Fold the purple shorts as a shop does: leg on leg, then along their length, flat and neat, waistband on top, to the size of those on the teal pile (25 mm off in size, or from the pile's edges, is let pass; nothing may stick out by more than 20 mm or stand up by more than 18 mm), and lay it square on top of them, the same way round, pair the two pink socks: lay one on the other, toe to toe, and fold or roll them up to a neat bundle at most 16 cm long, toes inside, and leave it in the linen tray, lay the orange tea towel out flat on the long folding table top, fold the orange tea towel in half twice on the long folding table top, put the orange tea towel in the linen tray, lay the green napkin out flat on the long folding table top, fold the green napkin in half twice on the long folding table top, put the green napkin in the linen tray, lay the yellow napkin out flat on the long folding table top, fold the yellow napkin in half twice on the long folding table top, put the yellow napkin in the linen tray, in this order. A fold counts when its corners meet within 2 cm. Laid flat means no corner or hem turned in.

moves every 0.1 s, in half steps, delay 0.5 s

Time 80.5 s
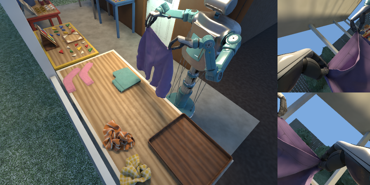C550 R517634528455576454448436444000t515539625i522549625m503547626e551646629 L554634455436576509576564490000t516457622i521445626m505447625e639675440

B519485520
B516488517
B512491513
B509494509
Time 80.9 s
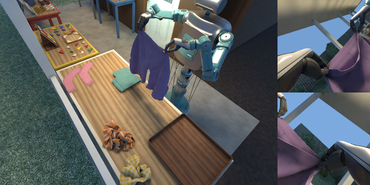C550 R503634516460576449454436439000t515539625i522550625m503547626e528646620 L548634447436576502576564498000t516457622i521445626m505447625e633675441

B505497505
hold
hold
hold
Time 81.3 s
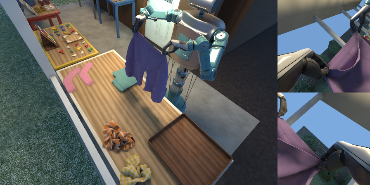C550 R496634509463576447457435437000t515539625i522549625m503547626e515646615 L544634442436576498576564502000t516457622i521445626m505447625e630675441

hold
Lm499511494
hold
hold
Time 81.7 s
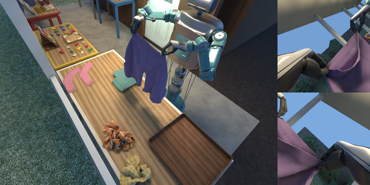C550 R494634507464576446458435436000t515539625i522549625m503547626e513646614 L543634441436576498576564503000t516457622i521445626m505446625e630675441

Lm502510494
R500500500 Li498528486
hold
hold
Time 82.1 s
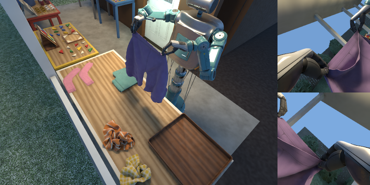C550 R494634507464576446458435436000t515539625i522549625m503547626e513646614 L544634441436576498576564503000t516456622i521445626m504447625e630675441

hold
Lt505469482
hold
hold
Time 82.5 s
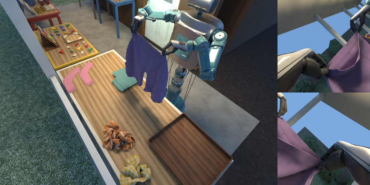C550 R494634507464576446458435436000t515539625i522549625m503547626e513646614 L544634441436576498576564503000t515456622i521445626m504448624e630675441

hold
hold
hold
hold
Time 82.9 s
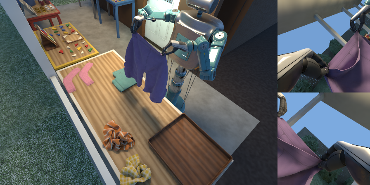C550 R494634507464576446458435436000t515539625i522549625m503547626e513646614 L544634441436576498576564503000t516456622i521445626m505448624e630675441

hold
hold
hold
hold
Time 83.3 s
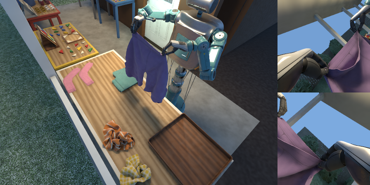C550 R494634507464576446458435436000t515539625i522549625m503547626e513646614 L544634441436576498576564503000t516456622i521445626m505448624e630675441

hold
hold
hold
hold
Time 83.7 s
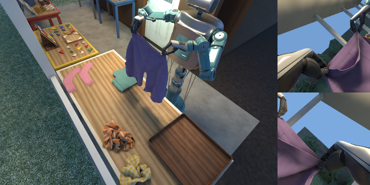C550 R494634507464576446458435436000t515539625i522549625m503547626e513646614 L544634441436576498576564503000t516456622i521445626m505448624e630675441

hold
hold
hold
hold
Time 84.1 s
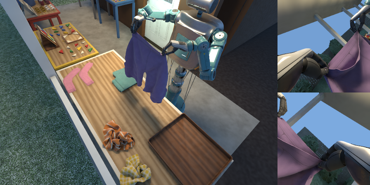C550 R494634507464576446458435436000t515539625i522549625m503547626e513646614 L544634441436576498576564503000t516456622i521445626m505448624e630675441

hold
hold
hold
hold
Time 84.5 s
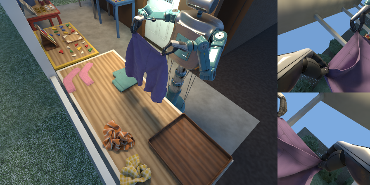C550 R494634507464576446458435436000t515539625i522549625m503547626e513646614 L544634441436576498576564503000t516456622i521445626m505448624e630675441

hold
hold
hold
hold
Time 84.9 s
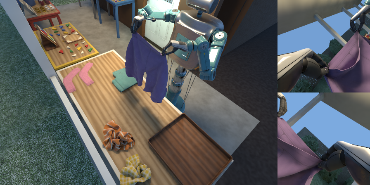C550 R494634507464576446458435436000t515539625i522549625m503547626e513646614 L544634441436576498576564503000t516456622i521445626m505448624e630675441

B504506500
B513517501
B522529503
B528537504
B529539503
B526533502
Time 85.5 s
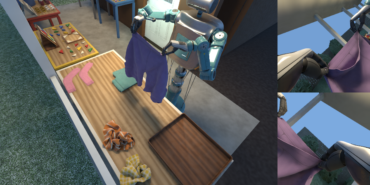C550 R494634507464576446458435436000t515539625i522549625m503547626e513646613 L544634441436576497576564503000t516456622i521445626m505448624e630675440

B518523502
hold
hold
hold
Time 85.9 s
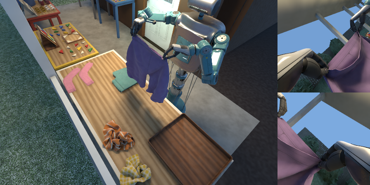C550 R494634489465576446459435436000t515539625i522549625m503547626e513646594 L544635423436576497576564504000t516456622i521445626m505448624e631675422

hold
hold
hold
hold
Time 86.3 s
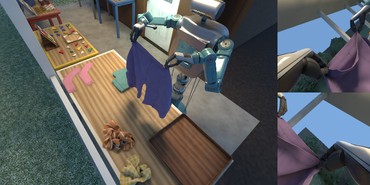C550 R494634477465577446459436435000t515539625i522549625m503547626e512646585 L545635412436577497576564504000t515456622i521445626m505448624e631675415

hold
hold
hold
hold
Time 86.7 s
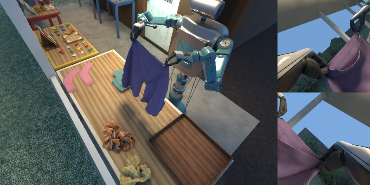C550 R494634479465576446459435436000t515539625i522549625m503547626e512646586 L545634413436576497576564504000t515456622i521445626m505448624e631675415

hold
hold
hold
R478502483499500502500 L476500482500500503500
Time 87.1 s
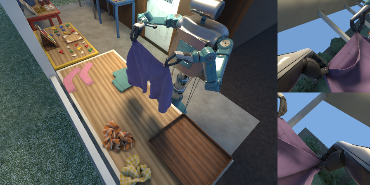C550 R495634479465576446459435436000t515539625i522549625m503547626e512646586 L545634414436576497576564504000t515456622i521445626m505448624e631675415

R451502465496500502500 L451500463501500506500
R427506447495500504500 L428504446500500507500
R416508439492500504500 L415510436498500509500
R414512438491500506500 L414514435499500512500
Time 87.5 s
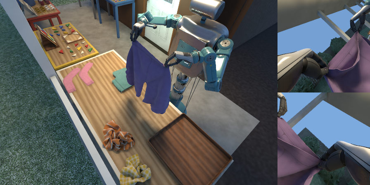C550 R494634479465576446459435436000t515539625i522549625m503547626e512646586 L545634414436576497576564504000t515456622i521445626m505448624e631675415

R419514444490500507500 L419518441499500512500
R426520449490500507500e502508451 L427520447499500512500
R433524452490502507500 L433520452499498512500
R443526457491502506500 L441522455499498512500
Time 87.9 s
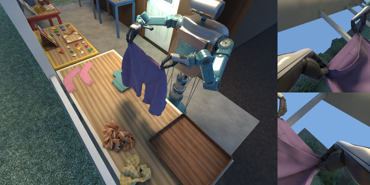C550 R483635471463574444460433437000t515539625i522549625m503547626e511648577 L534635405433574497574567504000t515455622i521445626m505448624e625672417

R449528461491500506500 L447526460499498512500
R455530466491500506500 L455528466499500512500
R460534473490500507500 L460532470498500509500
R468536479491500508500 L468534473498500509500
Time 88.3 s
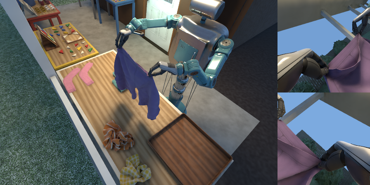C550 R467638459461569439463428442000t515539625i522549625m503547626e512650567 L517639393428569498569572503000t515455622i521445626m505448624e617667420

R474538485492500507500 L473536480499498512500
R480538487491500506500 L481538486499498512500
R483538490491502506500 L487538490498498509500
R489540494492502504500 L492538494500500507500
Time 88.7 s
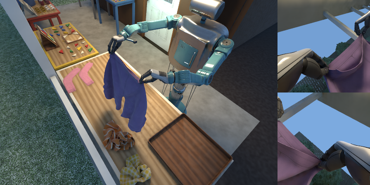C550 R456644451458564435465423446000t515539625i522549625m503547626e513653558 L506644386423563497563577503000t515455622i521445626m505448624e610662423

R497542500495500504500 L497542498501500506500
R508548506499500502500 L506550505499500502500
R515556514501500498500 L516558512500500497500
R521562518504500498500 L524564518499500494500
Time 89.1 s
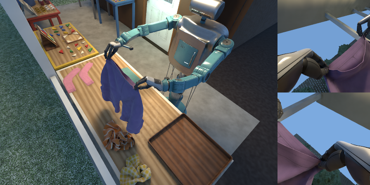C550 R451652448455558432469418451000t515539625i522549625m503547626e515658553 L501652382418558497557582503000t515455622i521445626m505448624e607660426

R524566521505500496500 L526564522500500493500
R527562520506500495500 L528562523500500493500
R529556522506500495500 L529556524500500490500
R532550524508500496500 L534550525500500490500
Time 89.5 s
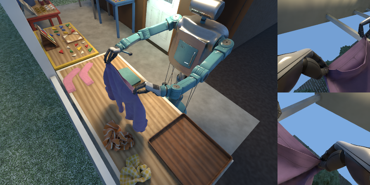C550 R451662448454556431470417453000t515539625i522549625m503547626e518666554 L501662382417555497555583502000t515455622i521445626m505448624e608667427

R537548528509500494500 L537548528500500490500e549548502
R540546530509500494500 L538548529500500490500
R543546533509498494500 L540548530501502488500
R543546533509498494500 L543548530501502488500
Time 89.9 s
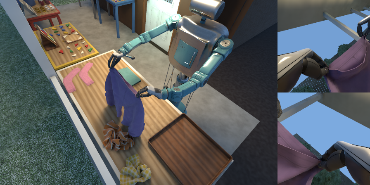C550 R456675452456560433467420450000t515539625i522549625m503547626e521677559 L506675386420560497560580503000t515455622i521445626m505448624e615681430

R542546531508500493500 L544546531500500490500
R540546530508500493500 L542546531502500491500
R539546532509500494500 L540546530502500491500
R537546531509500494500 L538548529500500490500m500511494
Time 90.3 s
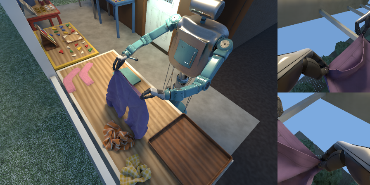C550 R464685458458565437464424445000t515539625i522549625m503547626e525685567 L514685392425566496565576503000t515455622i521445626m505448624e624690431

R535544527506500495500 L537546528500500490500
R522528517504500498500 L524528518
Lt505469483
hold
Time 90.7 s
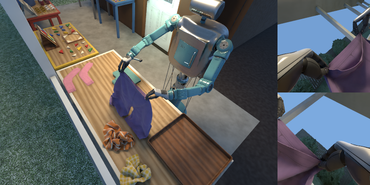C550 R473695465461571441461429441000t515539625i522549625m503547626e529691574 L523696399429571497571571503000t515455622i521445626m505447624e634698433

hold
R516518512502498497500e501500518 L517518510501500496500
R534538525506498495500 L533538522500500493500
R542546531509500494500 L540548530500500490500
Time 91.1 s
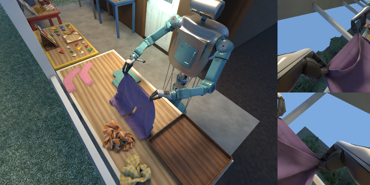C550 R479703469463574444460433438000t515539625i522549625m503547626e533694578 L529703403433574497574567504000t515455622i521445626m502448624e640702436

R542544531508500496500 L538544529500500490500
R540544530508500496500 L540544527500500490500
R538546529508500493500 L541546529500500490500
R537546531508500493500 L540548530500500490500
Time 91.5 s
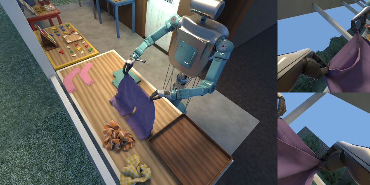C550 R481706471464575445459434437000t515539625i522549625m503547626e533695581 L531706405435576498576565504000t515455622i521445627m502448624e643704437

R539548532508500496500 L540550530500500490500
R540548530508500496500i496473485 L540550530502500491500e537514528
R541548529508500496500 L540550527502500491500
R541548529506500495500 L537548528500500493500
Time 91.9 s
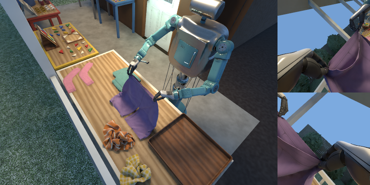C550 R490715477466579449457439433000t515539625i522549625m503547626e539699587 L539715411440580497580560504000t514455622i521445627m502447624e652708441

R538550529508500493500 L537548528499500492500
R537548528509500494500 L537550531500500490500
R537548528508500496500 L537550531500500490500
R538548529506500495500 L537548531500500490500
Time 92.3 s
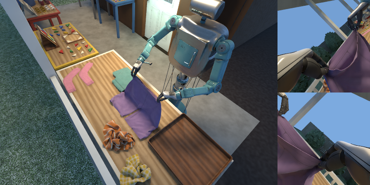C550 R498725484469583454455445430000t515539625i522550625m503547626e546702593 L548726417445584498583555504000t514455622i521445627m502447624e660711447

R540550530506500495500 L536548529502500491500
R538552529508498496500 L537548528502500491500e528504526
R537554528508498496500 L540550527499502492500
R535552527506500495500 L540548527499500492500
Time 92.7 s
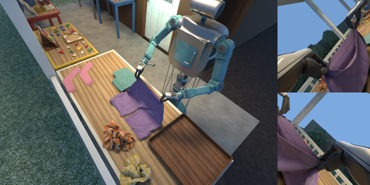C550 R506736490472587459453450427000t515539625i522550625m503547626e552705597 L556736423450587498587550504000t514455622i521445627m502447624e667713452

R535548527506500495500 L540548527500500490500
R534548528508500496500 L538548526502500491500
R534550528509500494500e520502513 L536550525502500491500
R534550528508500493500 L538552526499500492500
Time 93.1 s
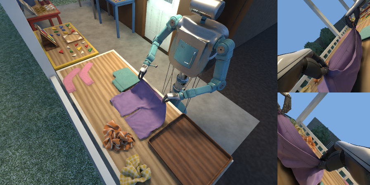C550 R514747496475590463452455425000t515539625i522550625m503547626e559706602 L564747429456590499590544504000t514455622i521445627m502447624e674713457

R534550528506500495500 L538552526499500492500
R537550528508500496500 L537552528500500490500
R537550528508500496500 L535552527500500490500
R537552528508500496500 L535552527500500490500
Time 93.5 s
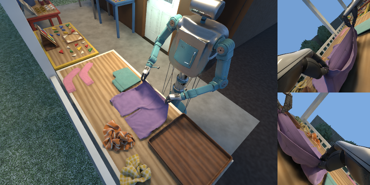C550 R522757502478592468450461423000t515539625i522550626m503547626e566708604 L572757435461592499592539504000t515454622i521445627m502447624e679713461

R536552529506500495500 L537552528500500493500e513498522
R534550528506500495500 L537552528500500493500
R532548527508500496500 L536550525500500493500
R529540522507500498500 L528540519500500493500
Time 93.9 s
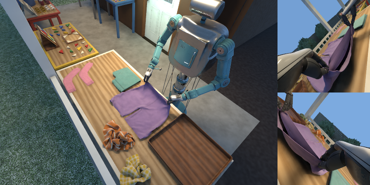C550 R530768507482594472449467421000t515539625i522550626m503547626e572709606 L580768441467594499594533504000t515454622i521445627m502447624e684712464

R521528516504500498500 L519528514499500494500
R510514510 L510516507
L503506502
R499500502
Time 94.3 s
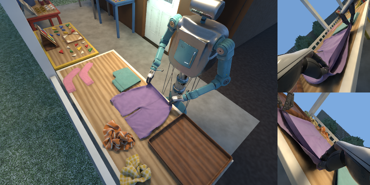C550 R537778513485596477448472420000t515539625i522550626m503547626e579710606 L587779447472596499596528504000t515454622i521445627m502447624e686712468

hold
hold
R499504502 L500504497
R500510500 L500510497
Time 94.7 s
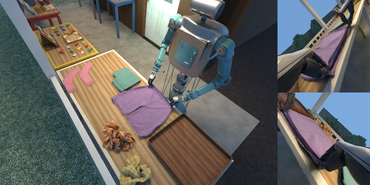C550 R541784516486597479447475419000t515539625i522550626m503547626e582710606 L591784450475597499597525504000t515454622i521445627m502447624e687712469

R500512500 L501512496
R500510500 L501512496
R500506500
hold
hold
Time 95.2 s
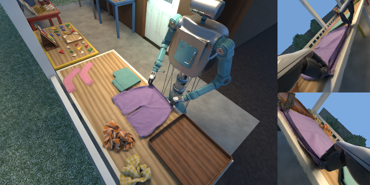C550 R542785516486597479447475419000t515539625i522550626m503547626e583710606 L591785450475597499597525504000t515454622i521445627m502447624e687712468

hold
Rt504535482i497477488m502490494 L500502497t505474485i498525487m502508495
Rt502515493i499494496m501504498 Lt502494496i499507496m501497499
Rt500491499i500515500m500518500 Lt501517502i500488499m501485500
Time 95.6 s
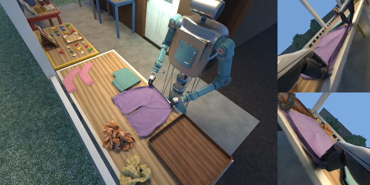C550 R542786516486597479447475419000t515539625i522550626m503547626e583711605 L591786449475597499597525504000t515454622i521445627m502447624e686712467

Rt500482500i499521500m499522500 Lt500526503i500483499m501485501
Rt500479500i499521499m500520500 L498500499t501529503i500481499m502482501
R500500500t500487501i499512500m500510500 Lt500515501i500485499m501490501
Rt500496500i500503500m500503500 Lt500505500i500495500
Li500501501
hold
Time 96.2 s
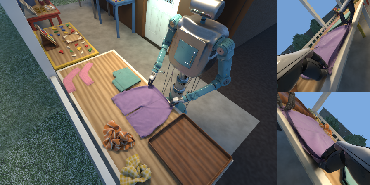C550 R542786516486597479447475419015t516533624i521562626m504563625e583711605 L591787449475597499597525504017t515467624i521435625m503435625e686712467

hold
Lt500502500
R503500500
R504500501
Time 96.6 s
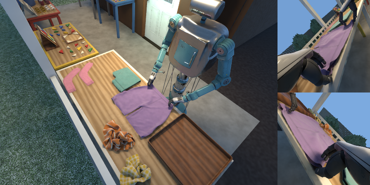C550 R542786516486597479447475419037t515521624i521573625m504573625e583711605 L591787449475597499597525504041t515480624i521423625m504425626e686712467

L499502502
hold
hold
hold
R507484510 L509482502
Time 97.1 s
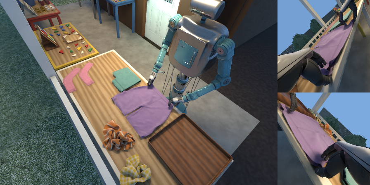C550 R542786516486597479447475419037t516521624i521573625m504573625e583711605 L591787449475597499597525504040t515480624i521425626m504425626e686712467

R513468520501500498500 L515460504501498498500
R514450528504498498500 L520440503501490498500
R512436527504494498500 L523432502501480496500t500499500
R506426525505492496500e449460554 L524432501500472493500e517492590
R500424523506492495500 L524434501502466491500e512490584
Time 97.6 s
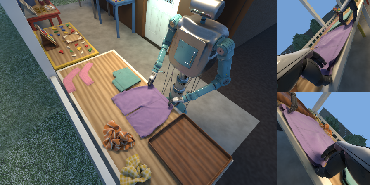C550 R543785517486597479447475419037t516521624i521573625m504573625e584710606 L592786449475597499597525504041t515481624i521425626m504425626e687712468

R496420519509492494500 L523438502502464491500e506486575
R496422515509492494500 L522444501502466491500e501486566
R497436510506492495500 L517458500502472494500e495490549
R497454508 L510472500501480496500
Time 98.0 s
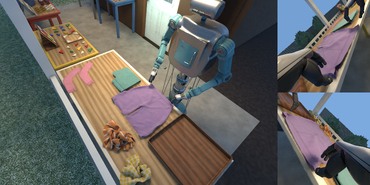C550 R545772522488598482450478416037t516521624i521573625m504572625e579703617 L596772450478598497596522516041t515481624i521425626m504425626e692710482

R498476503501498498500 L504486501
R499492502 Le499500502
L500500500501500498500
hold
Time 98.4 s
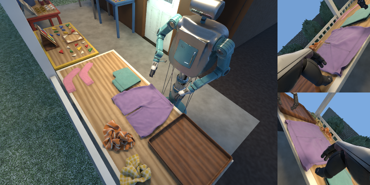C550 R545757526493599486454485413037t516521624i521573625m504572625e566694624 L601761450485599494591516539041t515481624i521425626m504425626e693707495

hold
hold
B500497504
B499490514
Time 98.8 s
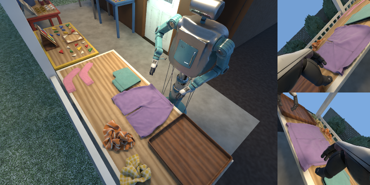C550 R544754526494599487454486412037t516521624i521573625m504572625e564693625 L602759450487599494589515543041t515481624i521425626m504425626e692707498

B498480529
B498469543
B499461555
B499455564
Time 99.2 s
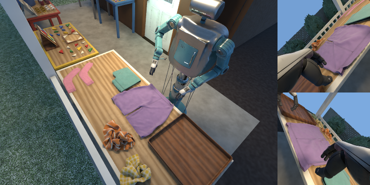C550 R544754526494599487455486412037t516521624i521573625m504572625e563693625 L602759450487599494589514543041t515481624i521425626m504425626e692707498

B499451570
R500500500 B499450572
B499451570
B498455565
